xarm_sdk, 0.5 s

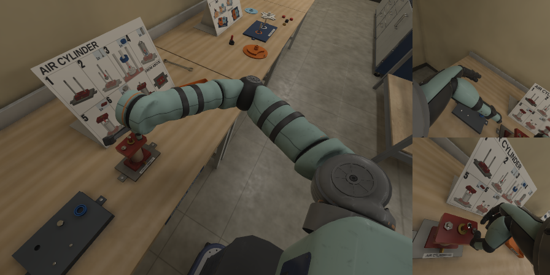R 573 -188 132, 0 0 -100, 88 -48 0, 10, tips 15 23 90, 15 56 92, 5 36 63. L 481 154 353, 52 -74 -43, -70 -66 27, 81, tips 13 10 103, 18 -89 104, 3 -89 105. Base. Camera 255 17 596, 24 -54 -81, -85 -52 10
right.set_servo_cartesian([573.2, -188.3, 131.9, 180.0, 0.3, 61.1])
right.set_gripper_position(110)
right.move_thumb(14.9, 23.1, 90.2)
right.move_index(14.7, 56.0, 91.9)
right.move_middle(5.3, 36.2, 62.6)
left.set_servo_cartesian([480.8, 153.6, 353.1, 147.6, -59.4, -18.2])
left.set_gripper_position(850)
left.move_thumb(12.7, 10.3, 103.3)
left.move_index(17.8, -89.0, 104.3)
left.move_middle(3.4, -89.5, 105.3)
base.move(0.0, 0.0, 0.0)

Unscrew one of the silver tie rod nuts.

right.set_servo_cartesian([572.3, -188.9, 114.8, 180.3, -0.1, 60.6])
right.set_gripper_position(34)
right.move_thumb(14.9, 28.1, 90.2)
right.move_index(15.7, 50.8, 91.9)
right.move_middle(5.2, 36.2, 62.7)
left.set_servo_cartesian([480.7, 153.5, 353.1, 147.6, -59.4, -18.2])
base.move(0.1, 0.0, 0.0)
